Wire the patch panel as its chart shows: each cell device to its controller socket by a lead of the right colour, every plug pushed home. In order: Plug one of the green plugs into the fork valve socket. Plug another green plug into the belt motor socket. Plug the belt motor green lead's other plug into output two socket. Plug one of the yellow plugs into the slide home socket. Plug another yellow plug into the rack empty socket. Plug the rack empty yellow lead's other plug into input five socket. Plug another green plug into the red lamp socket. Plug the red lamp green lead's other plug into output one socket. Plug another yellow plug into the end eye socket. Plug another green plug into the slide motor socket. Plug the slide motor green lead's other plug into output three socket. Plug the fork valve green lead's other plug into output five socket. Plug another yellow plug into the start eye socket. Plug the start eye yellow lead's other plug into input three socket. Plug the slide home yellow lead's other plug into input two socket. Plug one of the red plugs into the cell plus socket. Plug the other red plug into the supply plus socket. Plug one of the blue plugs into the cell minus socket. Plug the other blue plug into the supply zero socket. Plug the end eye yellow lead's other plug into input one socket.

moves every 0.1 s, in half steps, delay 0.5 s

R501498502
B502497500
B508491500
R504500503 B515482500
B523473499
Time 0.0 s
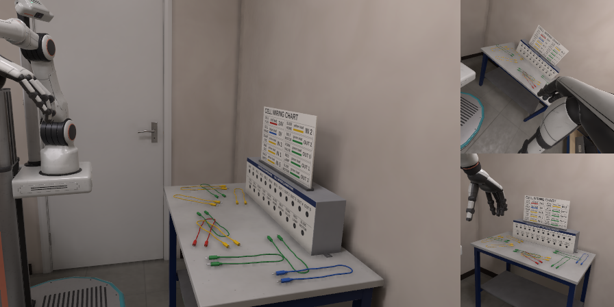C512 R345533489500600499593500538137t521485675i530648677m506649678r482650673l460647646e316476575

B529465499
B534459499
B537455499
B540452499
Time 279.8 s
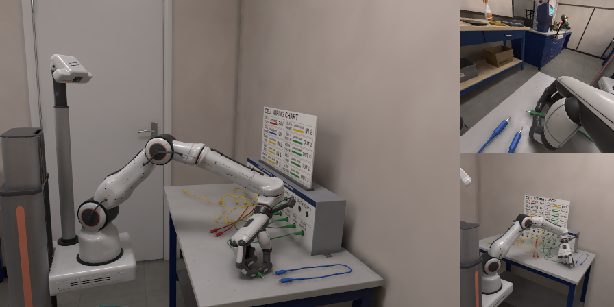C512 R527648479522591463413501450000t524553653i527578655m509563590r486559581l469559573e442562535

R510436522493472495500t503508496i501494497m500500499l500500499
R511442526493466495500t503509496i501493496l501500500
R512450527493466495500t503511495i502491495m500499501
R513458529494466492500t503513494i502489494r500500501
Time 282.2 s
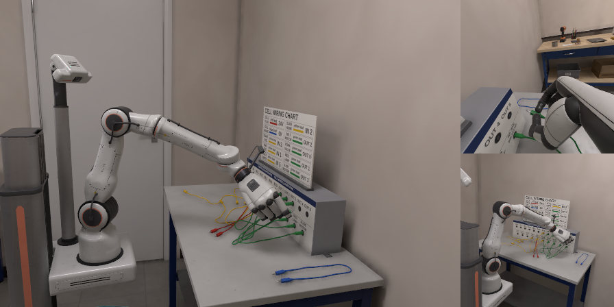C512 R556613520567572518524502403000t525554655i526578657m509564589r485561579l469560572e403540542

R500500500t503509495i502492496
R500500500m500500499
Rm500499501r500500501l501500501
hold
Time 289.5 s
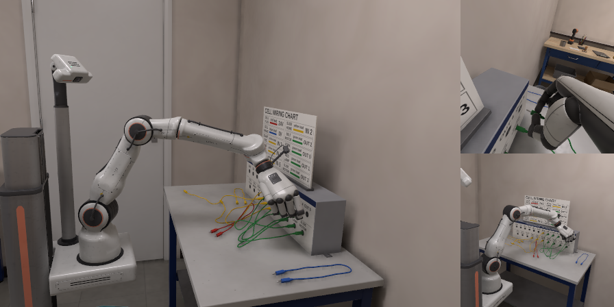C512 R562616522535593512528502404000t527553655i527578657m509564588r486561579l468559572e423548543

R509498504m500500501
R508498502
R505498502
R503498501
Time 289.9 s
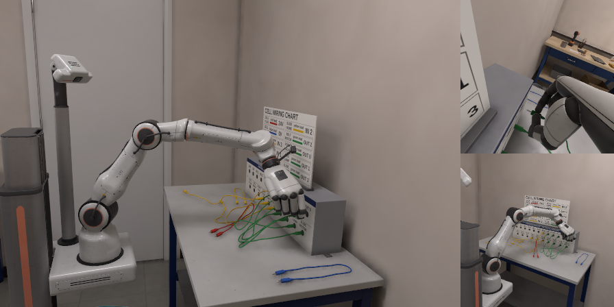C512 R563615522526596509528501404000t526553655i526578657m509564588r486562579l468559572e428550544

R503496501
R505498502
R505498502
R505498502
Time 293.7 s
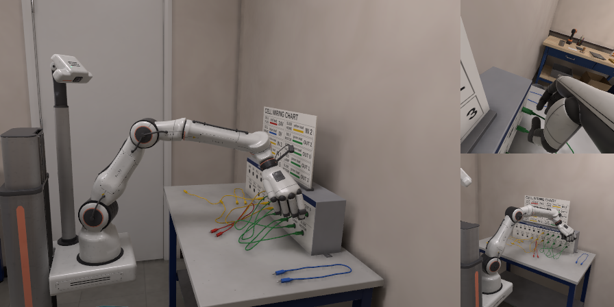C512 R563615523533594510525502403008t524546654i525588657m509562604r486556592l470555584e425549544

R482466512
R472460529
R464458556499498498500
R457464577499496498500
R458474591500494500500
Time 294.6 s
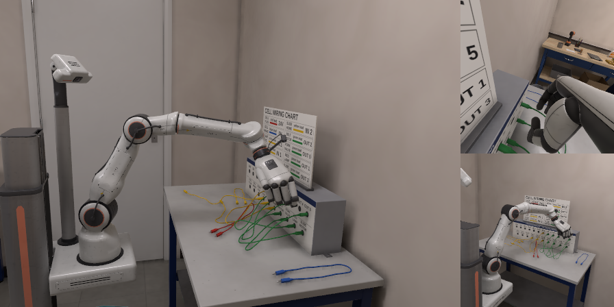C512 R555605534534593510527501404009t525545654i525589657m509562605r486557594l470555584e416545547

R466492602502492499500
R466496602502492499500
R465498600501490502500
R468498601502490499500
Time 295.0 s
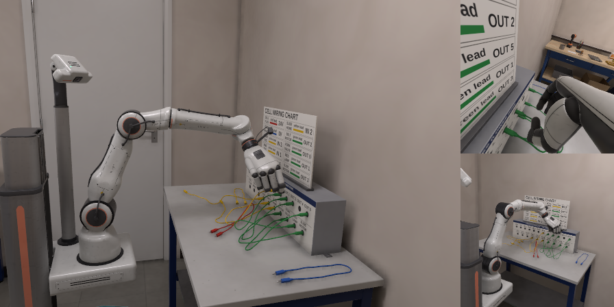C512 R547602556535593512531501405009t525545654i525589657m509562605r486557594l470555584e410542551

R471498602502490499500
R471500602502490499500
R471500602503490501500
R470500600502490499500
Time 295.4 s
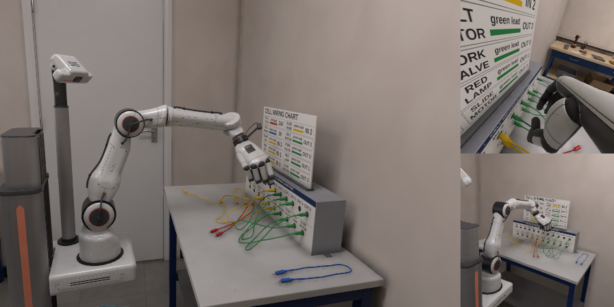C512 R540601576535593514536500407009t525545654i525589657m509562605r486557594l470555584e407542554

R470498600502490499500
R470498600502490499500
R471498599504490498500
R470502600504490498500
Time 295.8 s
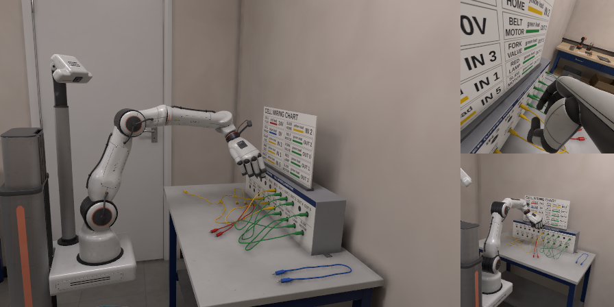C512 R533601601534592516543500410009t525545654i525589657m509562605r486557594l470555584e406543561

R470506600502490499500
R472514597502490499500
R471522597504490498500
R471530595504490498500
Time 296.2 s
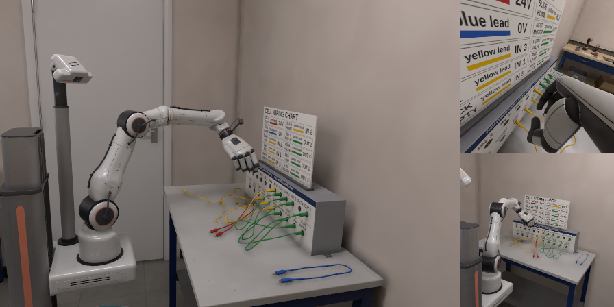C512 R526601624535592519549500413009t525545654i525589657m509562605r486557594l470555584e408545568

R471538590502490499500
R473548585502492499500
R474552582504492498500
R474556579504492498500
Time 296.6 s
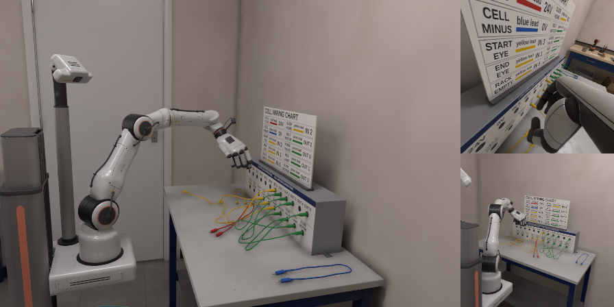C512 R520604647534591522555499416009t525545654i525589657m509562605r486557594l470555584e409550578

R475558577504492498500
R476562579504492498500
R481558574502494499500
R487552561502494499500
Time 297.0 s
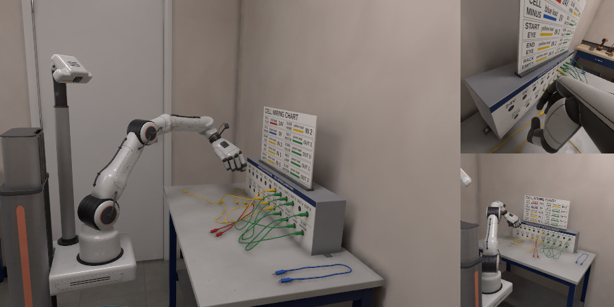C512 R513615667534591524560499420009t525545654i525589657m509562605r486557594l470555584e411557589

R495542546
R499526528
R501514511503498501500
R502506504
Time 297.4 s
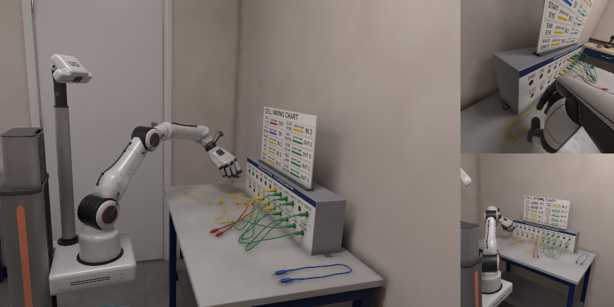C512 R508628685533591526563499422009t525545654i525589657m509562605r486557594l470555584e412566601

R503502501
hold
hold
hold
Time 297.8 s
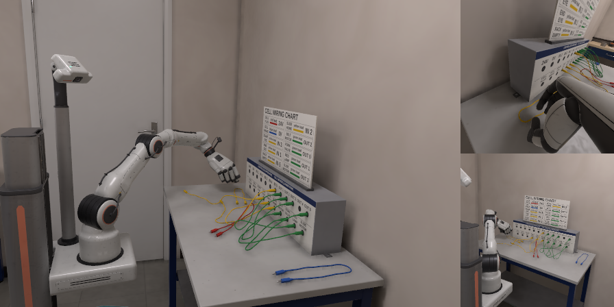C512 R507636692533591527564499424009t525545654i525589657m509562605r486557594l470555584e413573606

hold
hold
R500498496
hold
hold
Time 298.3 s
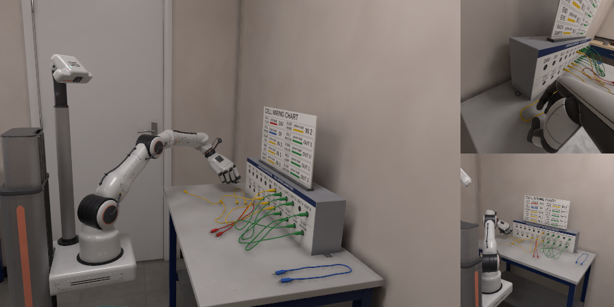C512 R508636693533590528565500424009t525545654i525589657m509562605r486557594l470555584e413573606

hold
R506504503
R512514510
R521530518
R525536521
R520538516
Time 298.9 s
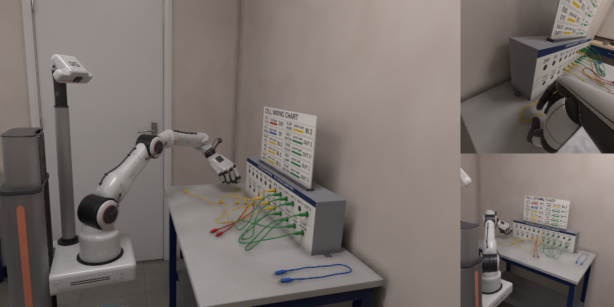C512 R508636692532590528565500424009t525545654i525589657m509562605r486557594l470555584e413573606

R510530510502498499500
R502522504
R499512498
R499506498
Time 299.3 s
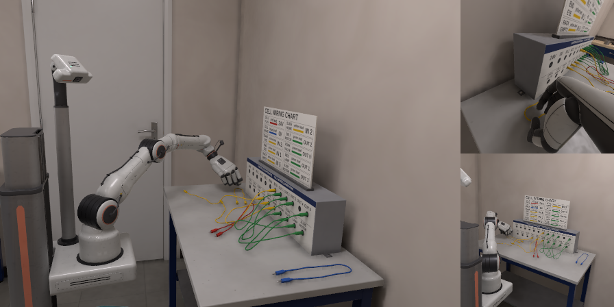C512 R512642696532591527565500424009t525545654i525589657m509562605r486557594l470555584e417582610

R499502498
hold
hold
Rt500505500i500495500
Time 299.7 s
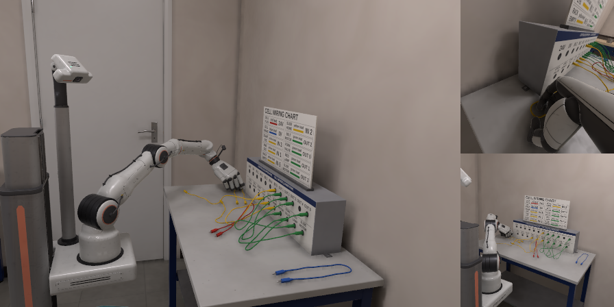C512 R514648698532590528565500424009t525545654i525589657m509562605r486557594l470555584e418585612

hold
Ri500495500
Rt499502500i500495500
hold
Rt499502500i500495500
Rt500503501i501495501
Ri501495500
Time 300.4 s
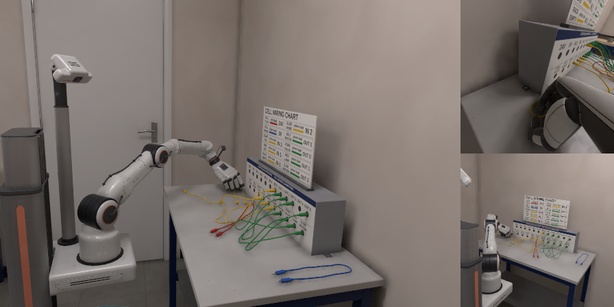C512 R514648698532590528565500424003t525549654i525584656m509562605r486557594l470555584e418585612

Rt500504501i501495500
Rt499504500i500497500
Rt499504500
Rt499504500i500495499
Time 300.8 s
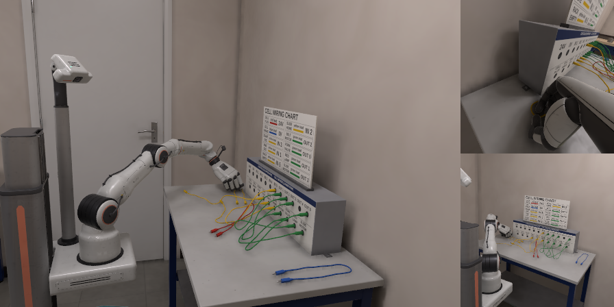C512 R514648698532590528565500424000t525551654i526579657m509562605r486557594l470555584e418585612

Rt499504500
Rt500501500
Rt500503498i501496497m500500499r500500499
Rt500506497i501493496m500500496r500500496l501501497
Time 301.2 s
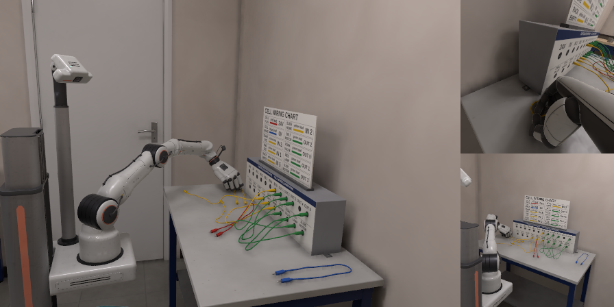C512 R514648698532590528565500424000t525556655i527575657m509562605r486557594l470555584e418585612

Rt501509496i502491495m500500495l501501496
Rm500500495r500500496
R492496498m500500495r500500496l501501496
R483488498500498500500m500500496r500500496
R468478499500494500500t500508496i501493495m500500496r500501496l501501497
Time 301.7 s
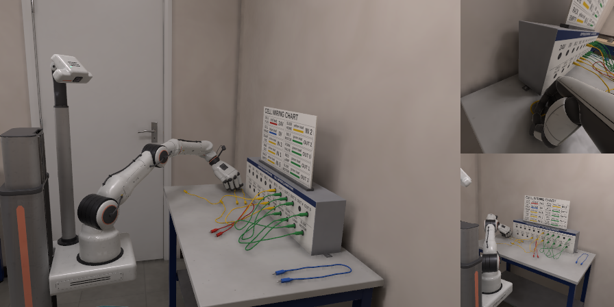C512 R514648698532590528565500424000t525556655i526574658m509562604r486557592l470555583e418585612

R456470499500492500500t500505497i501495496m500500496r499501496l500501497
R447474499500492500500m500500496r499501496l500501497
R443484499500490500500t500506497i501494496m500501496l500501497
R438490499500488500500i501493496m500501497r500502498l500501498
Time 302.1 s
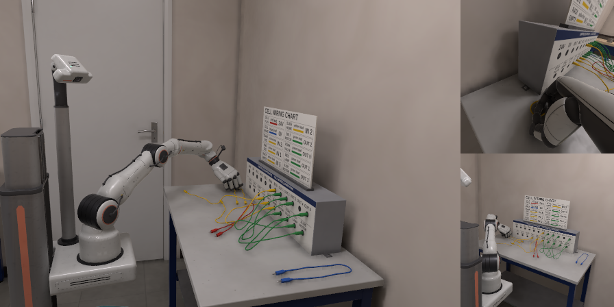C512 R513648698532591528565500424000t525556655i527574658m509562598r486557587l470557579e418584612

R437494497498486501500t500507497i501492496m500501498r500502498l500501498
R437496497498486501500t500508496i501492495
R440496498500486500500t501509496i502491495m500501499r499502498
R438496499501486502500
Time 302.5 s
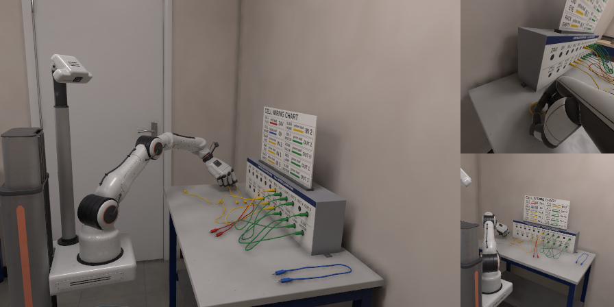C512 R501643698530590531571500429000t525557655i527574657m509563592r486558582l470558574e410572607

R437498497499486503500
R439498496498486501500
R440496498500486500500
R438496499500486500500
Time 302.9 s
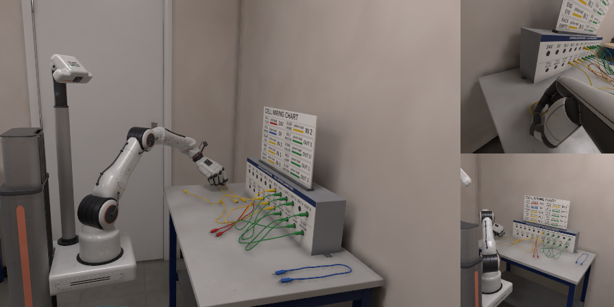C512 R489642698528590533577499436000t525557655i526574658m509564590r486560580l469559573e405565602

R440500498501486502500
R440506498499488503500
R440508498498490501500t500507496i501492495
R444512496500490500500t500506497
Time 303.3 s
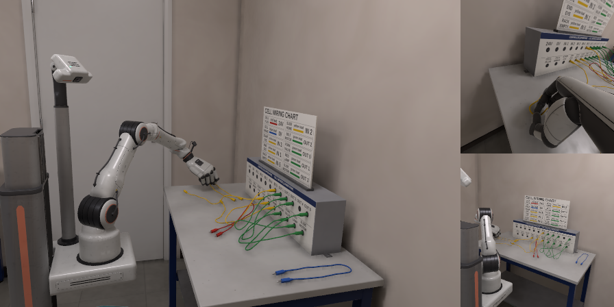C512 R475642699524590535584499445000t525557655i527574658m509564589r485561580l469559572e399558597

R450516495501492502500i501493496
R464514497t500505497i501494496
R478508498500498500500t499504498i500495497m500499501r500500501l501499501
R490502498m500499502
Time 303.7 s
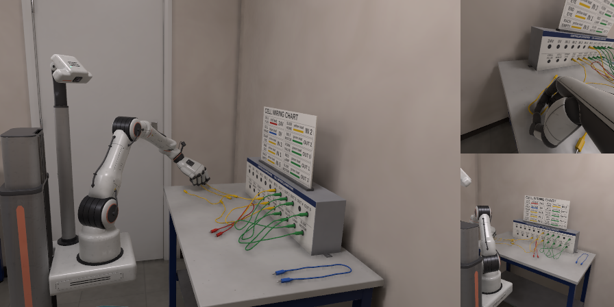C512 R460644699520590538589499455000t525557655i527574658m509564589r485561580l469559572e392552591

R493500499499498503500t500504498r500499502l501499502
R496500497m500500502
hold
hold
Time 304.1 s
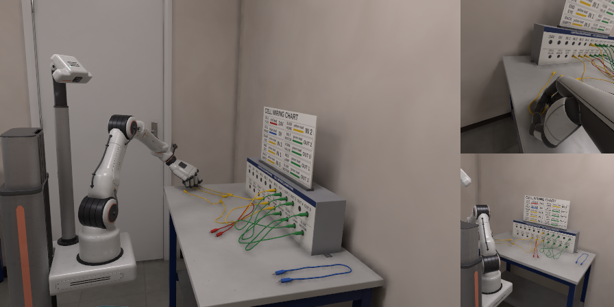C512 R452647699519590539591499458000t525557655i527574658m509564589r485561580l469559572e389551590

hold
Rt500503498i501497497m500500502r500500501l501500501
Rt500497499i500504498m499501504r500499503l500500504
Rt500491500i499511499m499499509r500498510l501498505
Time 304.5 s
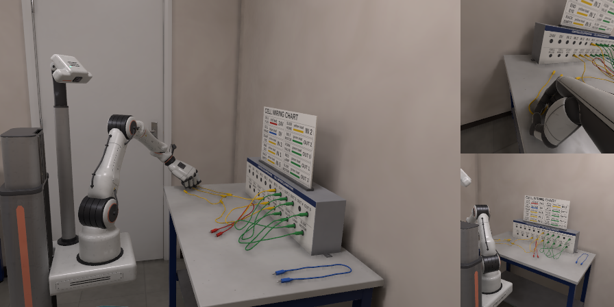C512 R451647698517591538591500459000t525557655i526574658m509563592r486560582l469558574e389551590

Rt499488500i498513500m500499506l501496506
Rt500492500m500500503r500499507l501497505
Rm500500503
Rl500501502
Rm500500503
Rm500500503l500501501
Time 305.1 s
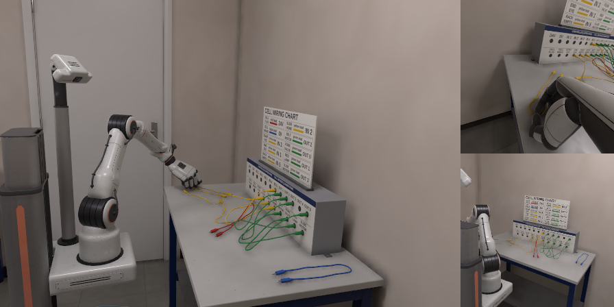C512 R451647698517591538591500459004t524549655i526584656m509562600r486557591l470556580e389551590

hold
R499490498
R499476498m500500501
R504460498
R508448498
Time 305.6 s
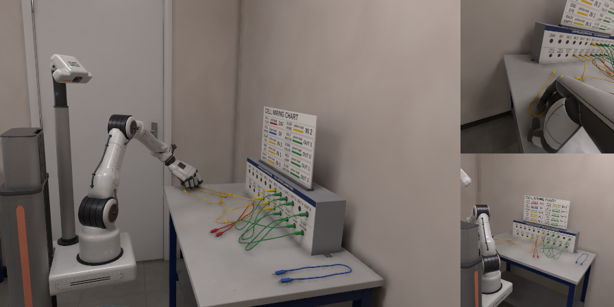C512 R451647698517591538591500459009t525545654i525588657m509562604r486557594l469555584e389551590

R510448497
R509462495
R507478496
R505486497
R504492498
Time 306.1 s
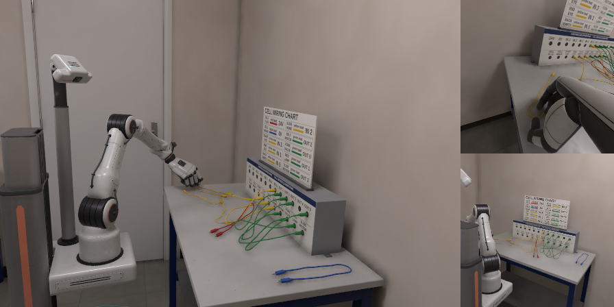C512 R451641698517591538591500459009t525545654i525588657m509562605r486557594l469555584e389549587

R502494499
hold
hold
hold
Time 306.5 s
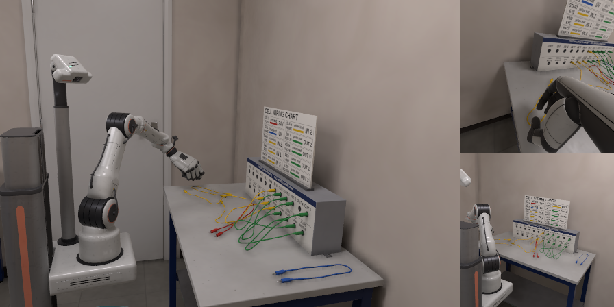C512 R453634698517591538591500459009t525545654i525588657m509562605r486557594l469555584e389548586

R500484496
R503470494
R514460484502508499500
R523464472500518500500
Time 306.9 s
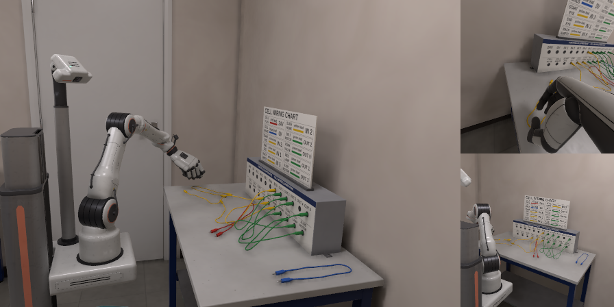C512 R454633698517591538591500459009t525545654i525588657m509562605r486557594l469555584e389548586

R529476466500526500500
R530494463500534500500
R531504465499538498500
R530504468499538498500
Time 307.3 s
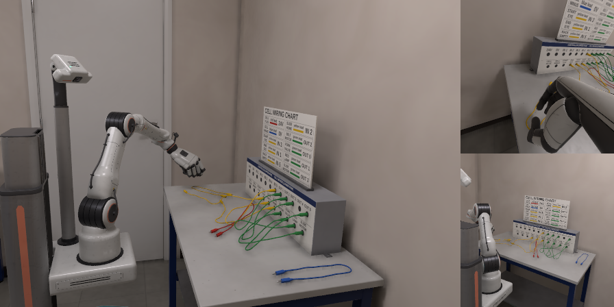C512 R455628697519590538590500457009t525545654i525588657m509562605r486557594l469555584e389547584

R529500469500538500500
R527500470500538500500
R525500471497538499500
R526502472497538499500
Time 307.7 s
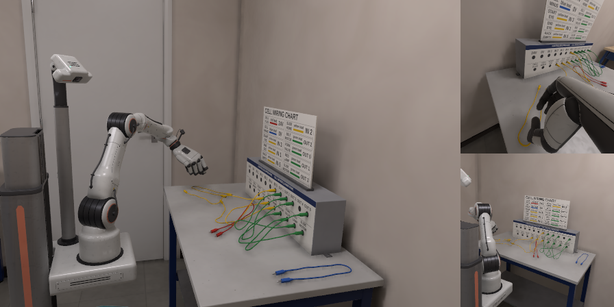C512 R461625690525590534580501440009t525545654i525588657m509562605r486557594l469555584e390548585

R524502473500536500500
R526502472500536500500
R526502472500538500500
R526506472500538500500
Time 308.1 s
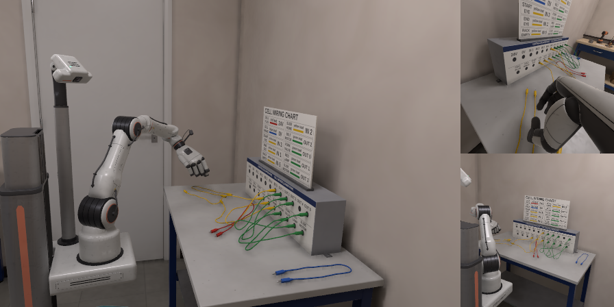C512 R469626682535590524556500417009t525545654i525588657m509562605r486557594l469555584e395554593

R528508471499538498500
R528510471499538498500
R530516471500538500500
R531522470500536500500
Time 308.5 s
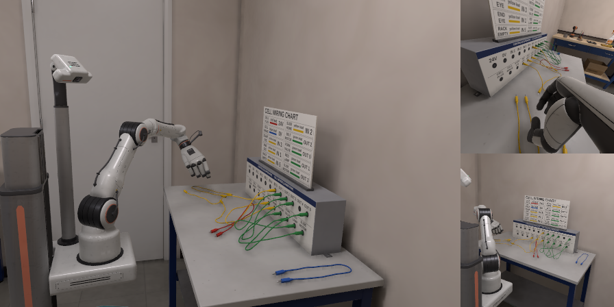C512 R474626676540591514531501405009t525545654i525588657m509562605r486557594l469555584e400561600

R532528471498534501500
R531528477498530501500
R525526482499520498500
R515518490499508498500
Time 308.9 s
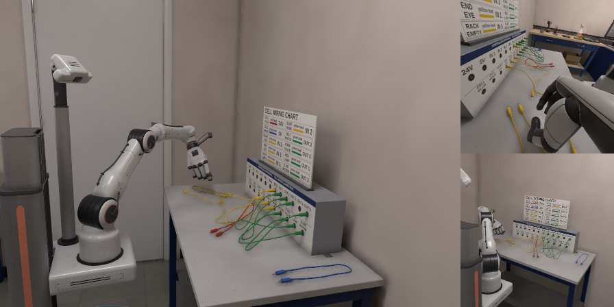C512 R481628669543590502502501400009t525545654i525588657m509562605r486557594l469555584e407570606

R506510494
R504506495500500500500
hold
hold
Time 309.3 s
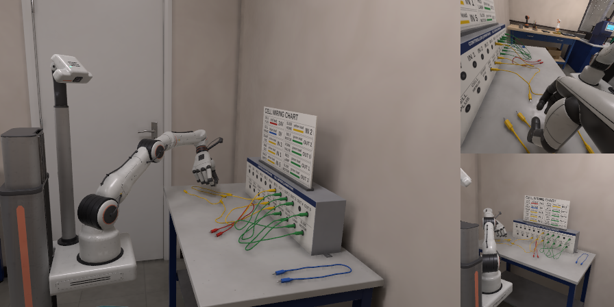C512 R487634664541591493482500402009t525545654i525588657m509562605r486557594l469555584e414579610

hold
R507504496
R520514494
R530528493500502500500
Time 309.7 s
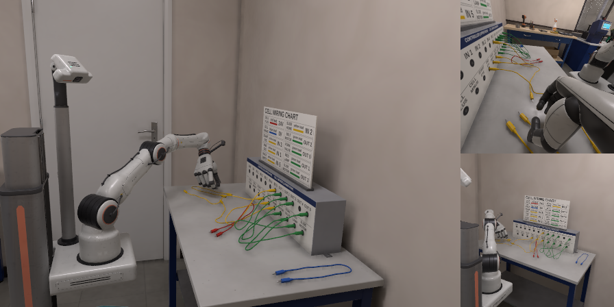C512 R489636664542591492480500402009t525545654i525588657m509562605r486557594l469555584e416581611

R536536492
R528538492
R515530494
R505520497
R502514499
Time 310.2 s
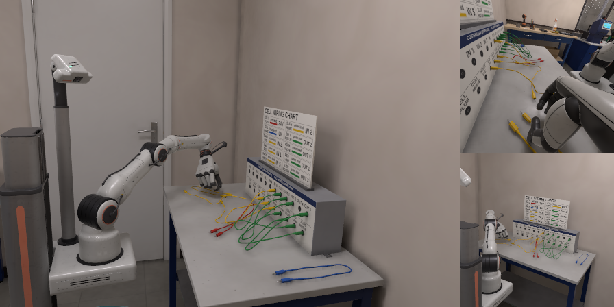C512 R492640663542591491479500402009t525545654i525588657m509562605r486557594l469555584e418584612

R499506498
hold
hold
Rt499502500i500498500
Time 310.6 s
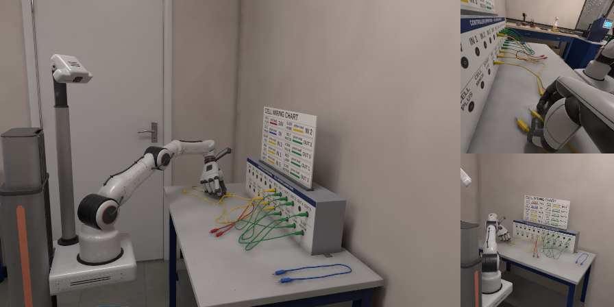C512 R497647662542590491479500402009t525545654i525588657m509562605r486557594l469555584e420588612

Rt500504500i501495500
hold
Rt500503500i501495500
R499500498t499503500i500495500
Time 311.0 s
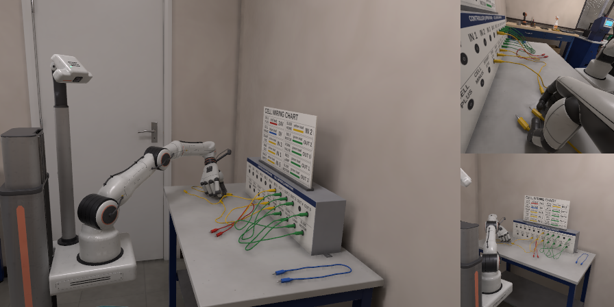C512 R497648662542590491479500402009t525545654i525588656m509562605r486557594l469555584e420588612

Ri500495500
Rt500499500i500499500
Rt501507497i502492496m500500498r500500498l501500499
Rt502515493i503485491m500499495r500500496l501501496
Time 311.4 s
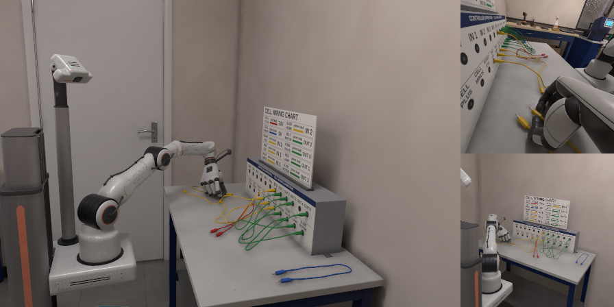C512 R497648662542590491479500402003t525549654i526583656m509562605r486557594l469555584e420588612

Rt502521490i503481488r500500496
Ri503481489m500500495r500500496l501501496
Rm500500495r500500496l501501497
Rt503519491i501481489m500500496r500501496l501501497
